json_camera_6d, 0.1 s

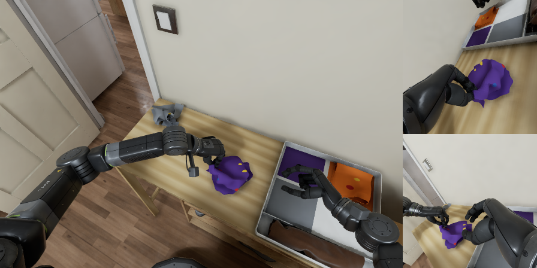R 249 137 641, -82 6 57, 23 -87 43, 25, tips 15 26 124, 24 67 125, 6 67 125, -10 41 66, -21 39 60. L 50 102 794, 12 55 82, -93 35 -10, 0, tips 15 -37 125, 24 -48 125, 7 -50 125, -9 -41 57, -21 -40 52. Base. Camera 1613, -5 -58 -81
{"right": {"position": [0.249, 0.137, 0.641], "rotation": [-0.526, -0.487, -0.697, 0.233, -0.871, 0.433], "gripper": 0.025, "thumb": [0.015, 0.026, 0.124], "index": [0.024, 0.067, 0.125], "middle": [0.006, 0.067, 0.125], "ring": [-0.010, 0.041, 0.066], "little": [-0.021, 0.039, 0.060]}, "left": {"position": [0.050, 0.102, 0.794], "rotation": [0.342, 0.756, -0.558, -0.932, 0.348, -0.100], "gripper": 0.000, "thumb": [0.015, -0.037, 0.125], "index": [0.024, -0.048, 0.125], "middle": [0.007, -0.050, 0.125], "ring": [-0.009, -0.041, 0.057], "little": [-0.021, -0.040, 0.052]}, "base": [0.000, 0.000, 0.000]}

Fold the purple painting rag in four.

{"right": {"position": [0.249, 0.137, 0.641], "rotation": [-0.526, -0.487, -0.697, 0.233, -0.871, 0.433], "gripper": 0.025, "thumb": [0.015, 0.027, 0.124], "index": [0.024, 0.066, 0.126], "middle": [0.006, 0.067, 0.125], "ring": [-0.010, 0.041, 0.066], "little": [-0.021, 0.039, 0.059]}, "left": {"position": [0.045, 0.082, 0.769], "rotation": [0.351, 0.754, -0.556, -0.922, 0.380, -0.068], "gripper": 0.000, "thumb": [0.017, -0.053, 0.119], "index": [0.022, -0.041, 0.122], "middle": [0.006, -0.045, 0.122], "ring": [-0.010, -0.041, 0.057], "little": [-0.021, -0.041, 0.051]}, "base": [0.000, 0.000, 0.000]}
